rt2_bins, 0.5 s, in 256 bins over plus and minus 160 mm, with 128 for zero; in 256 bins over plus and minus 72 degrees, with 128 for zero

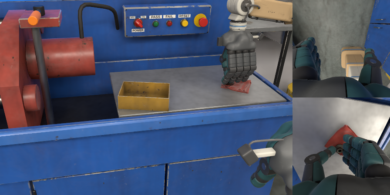R 425 -435 42, 0 8 -100, -9 99 8, 23, tips 0 -32 180, 43 16 184, 14 16 184, -14 16 184, -43 16 184. L 657 243 88, 0 0 -100, 0 -100 0, 156, tips 0 97 180, 43 -93 183, 14 -93 183, -14 -93 183, -43 -93 183. Camera 968 536 495, -18 -87 -46, -98 20 1

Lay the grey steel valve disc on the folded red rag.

0 112 136 188 125 128 124 176 128 120 129 128 144 128 128 144 128 128 144 128 128 144 128 128 128 128 128 128 128 0 128 128 128 128 128 128 128 128 128 128 128 128 128 128 128
